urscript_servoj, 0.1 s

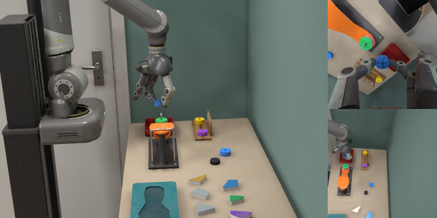R joints 6 -9 17 135 -14 62 -138, 374 63 149, 0 -1 -100, -64 77 0, 32, tips 0 -28 176, 30 104 173, 0 27 178, -30 109 170. Torso joints 656. Camera 374 -1842 755, 1 95 -32, 100 -2 -4
servoj([0.1070, -0.1488, 0.2892, 2.3590, -0.2502, 1.0908, -2.4103])
rq_move(202)
set_thumb([0.000, -0.028, 0.176])
set_index([0.030, 0.104, 0.173])
set_middle([0.000, 0.027, 0.178])
set_ring([-0.030, 0.109, 0.170])
set_torso([0.656])

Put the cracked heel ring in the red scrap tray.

servoj([0.0686, -0.1150, 0.3440, 2.3681, -0.2249, 1.0357, -2.2884])
rq_move(227)
set_thumb([0.000, -0.022, 0.174])
set_index([0.030, 0.109, 0.169])
set_middle([0.000, 0.015, 0.175])
